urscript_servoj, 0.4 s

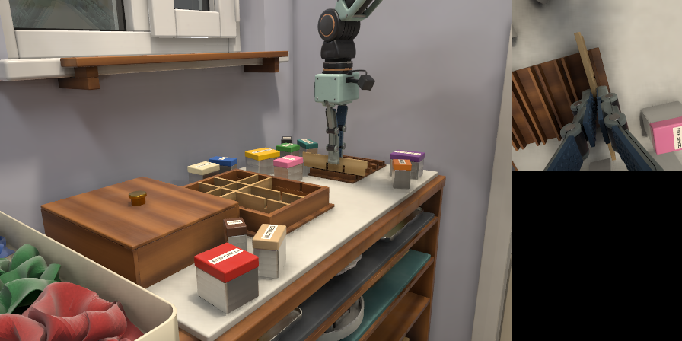R joints 16 43 -1 85 1 51 -17, 573 -163 848, 0 0 -100, 0 100 0, 4. Torso joints 305. Camera 112 670 1080, 62 -74 -27, -77 -64 -3
servoj([0.2826, 0.7538, -0.0133, 1.4886, 0.0121, 0.8965, -0.2959])
rq_move(248)
set_torso([0.305])

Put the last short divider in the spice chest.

servoj([0.1416, 0.6223, -0.0721, 1.5601, 0.0501, 0.9526, 0.0279])
rq_move(255)
